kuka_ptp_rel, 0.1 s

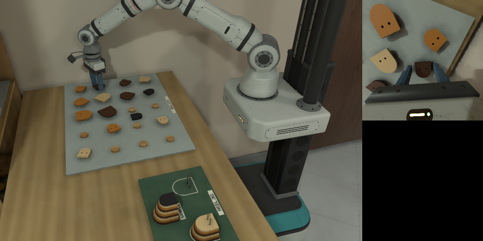R joints 23 55 69 0 56 132, 682 -269 30, 0 0 -100, 42 -91 0, 56. Torso joints 455. Base. Camera 630 1005 709, -20 -79 -58, -97 25 0

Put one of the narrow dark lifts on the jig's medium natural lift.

GRIP(31.2)
